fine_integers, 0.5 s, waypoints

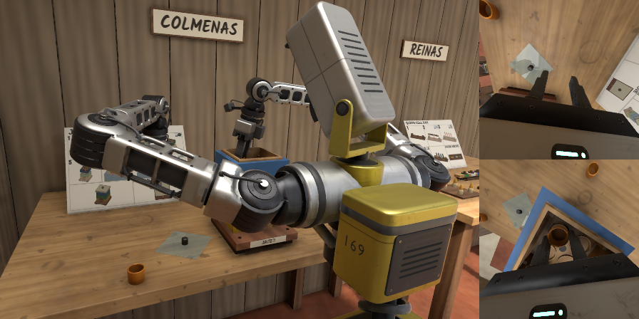R 397 96 1065, 15 16 -98, 70 -71 -1, 35. L 439 336 1005, 0 0 -100, 100 0 0, 42. Base. Camera -406 457 1292, 88 -40 -25, -40 -92 4
39658,9567,106501,-28086,-11460,-3094,3515,43901,33622,100471,-22223,-22183,-16,4184,0,0,0

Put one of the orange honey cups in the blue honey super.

39676,9588,105714,-28084,-11467,-3089,48,43896,33615,100477,-22223,-22182,-19,4184,7,9,3
